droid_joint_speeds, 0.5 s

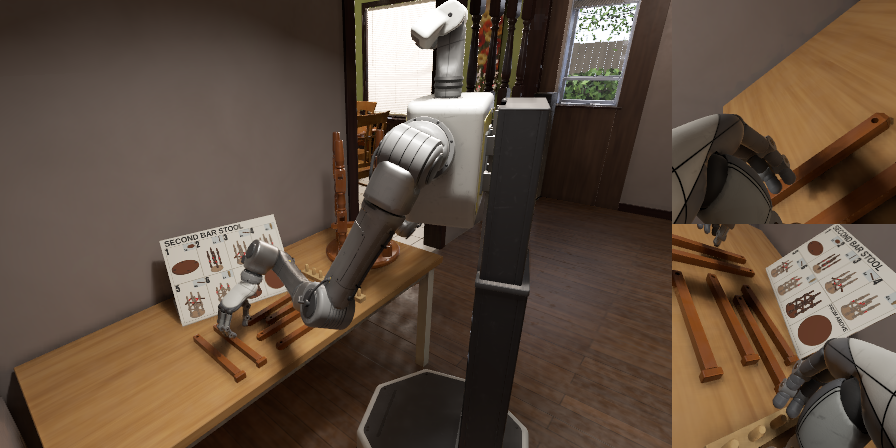R joints 4 49 -70 129 -15 -66 67, 355 -158 722, 0 0 -100, 96 29 0, 36, tips 14 25 134, 25 77 135, 6 77 135, -11 78 131. L joints 22 15 -39 82 -10 -101 108, 590 237 688, 0 0 -100, -34 -94 0, 36, tips 14 -25 134, 25 -77 135, 7 -77 136, -11 -78 131. Torso joints 742. Base. Camera -100 979 1411, 39 -84 -39, -91 -41 -4

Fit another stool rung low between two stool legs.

[0.00, 0.00, 0.00, 0.00, 0.00, 0.00, 0.00, 0.65, 0.000, 0.000, 0.000, 0.000, 0.000, 0.000, 0.000, 0.000, 0.000, 0.000, 0.000, 0.000, 0.07, -0.10, -0.05, -0.42, 0.00, 0.29, 0.11, 0.65, 0.000, 0.000, 0.000, 0.000, 0.000, 0.000, 0.000, 0.000, 0.000, 0.000, 0.000, 0.000, 0.000, 0.000, -0.001, 0.000]
